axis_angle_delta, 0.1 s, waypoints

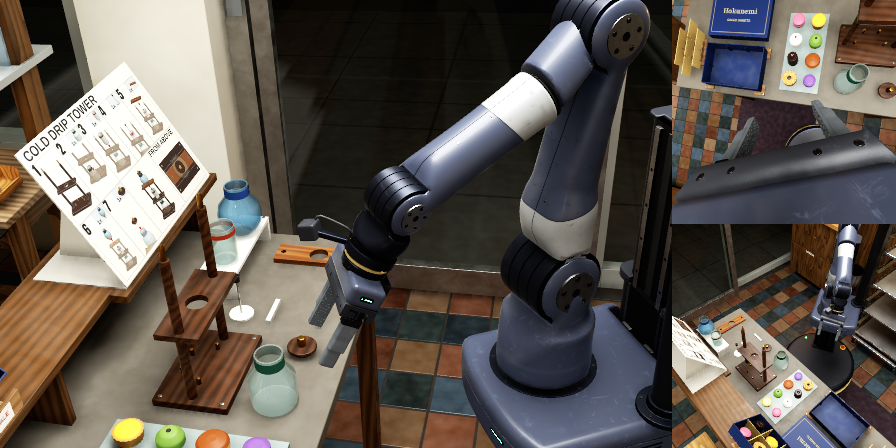R 409 22 299, 49 -4 -87, -9 -100 0, 78. Base. Camera 583 888 1031, -19 -82 -53, -96 27 -7

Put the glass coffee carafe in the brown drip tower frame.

position: -0.4 -5.4 -4.0; rotation: -0.12 -0.98 -0.18 11.3
base: -0.1 0.1 0.0
